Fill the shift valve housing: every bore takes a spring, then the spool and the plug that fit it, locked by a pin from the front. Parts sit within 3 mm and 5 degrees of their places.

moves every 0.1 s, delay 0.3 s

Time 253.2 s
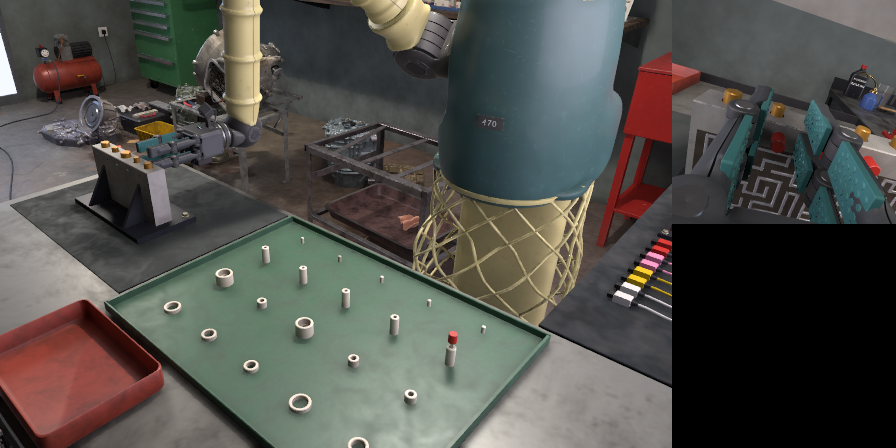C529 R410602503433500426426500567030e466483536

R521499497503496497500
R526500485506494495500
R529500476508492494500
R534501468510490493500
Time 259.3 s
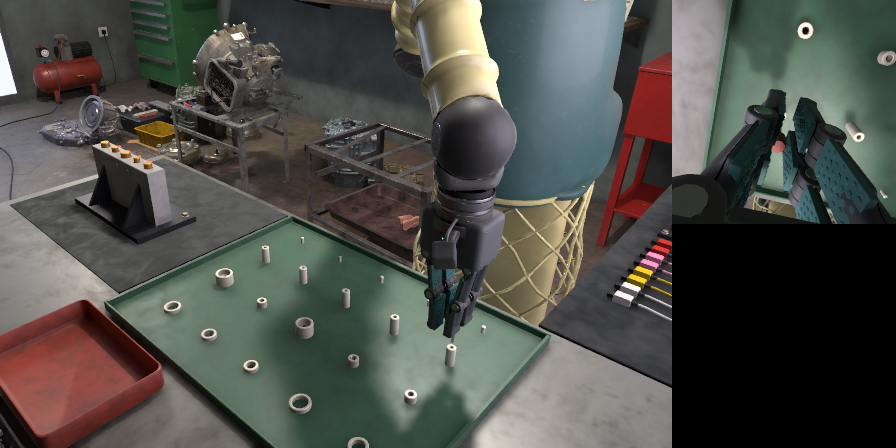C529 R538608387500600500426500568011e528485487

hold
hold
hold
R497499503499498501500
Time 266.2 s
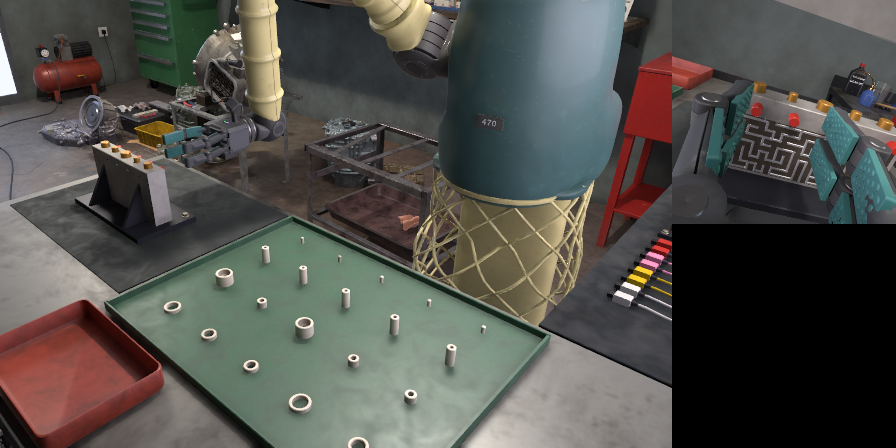C529 R422601512432501426426500568060e470483531

hold
hold
hold
hold
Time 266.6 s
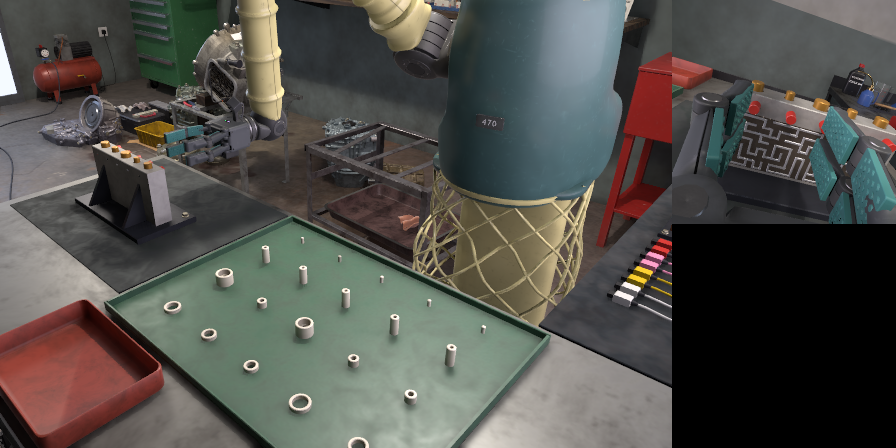C529 R423601513432500426426500568060e469483531

hold
hold
hold
hold
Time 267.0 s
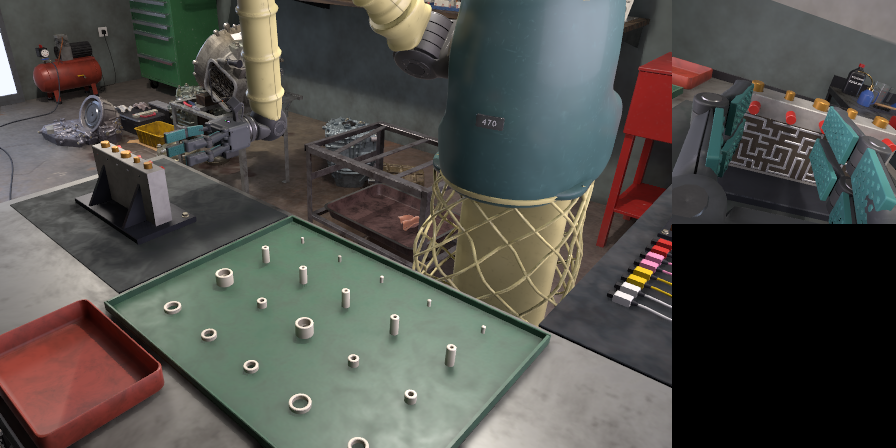C529 R423601513432500426426500568060e469483531

done
